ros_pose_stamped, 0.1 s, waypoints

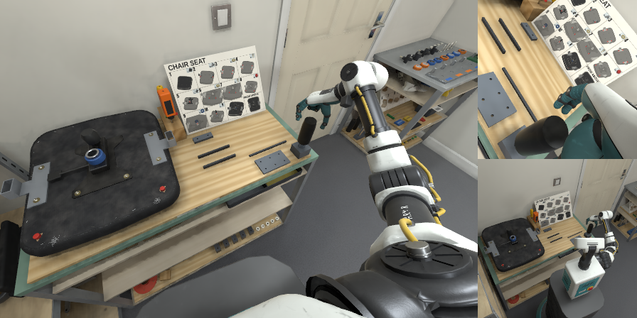R 518 -474 191, 0 0 -100, 82 57 0, 75, tips 15 2 124, 24 92 125, 6 92 125, -10 40 66, -21 39 59. Base. Head -20 50. Camera 73 -32 677, 59 -22 -78, -34 -94 0
pose: {position: {x: 0.5182, y: -0.4738, z: 0.1906}, orientation: {x: 0.464, y: 0.886, z: 0.000, w: 0.002}}
gripper: {position: 0.0752}
thumb: {thumb_x: 0.0152, thumb_y: 0.0015, thumb_z: 0.1241}
index: {index_x: 0.0236, index_y: 0.0917, index_z: 0.1252}
middle: {middle_x: 0.0062, middle_y: 0.0918, middle_z: 0.1255}
ring: {ring_x: -0.0104, ring_y: 0.0401, ring_z: 0.0657}
little: {little_x: -0.0212, little_y: 0.0391, little_z: 0.0593}
base: {forward: 0.0000, left: 0.0000, turn_left: 0.000}
head: {pan: -0.348, tilt: 0.873}

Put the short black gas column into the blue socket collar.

pose: {position: {x: 0.5182, y: -0.4738, z: 0.1806}, orientation: {x: 0.458, y: 0.889, z: -0.001, w: -0.001}}
gripper: {position: 0.0753}
thumb: {thumb_x: 0.0155, thumb_y: 0.0013, thumb_z: 0.1243}
index: {index_x: 0.0236, index_y: 0.0926, index_z: 0.1251}
middle: {middle_x: 0.0062, middle_y: 0.0928, middle_z: 0.1255}
ring: {ring_x: -0.0104, ring_y: 0.0401, ring_z: 0.0658}
head: {pan: -0.340, tilt: 0.874}
